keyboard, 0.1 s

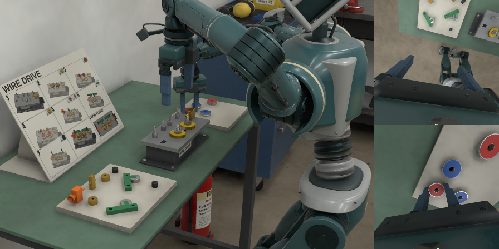R 27 776 1855, 0 100 0, 96 0 29, 36. L -11 471 1228, 0 100 0, 42 0 91, 110. Base. Camera 791, 1 41 91, 100 -3 0

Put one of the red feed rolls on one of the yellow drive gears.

R> r5 x36
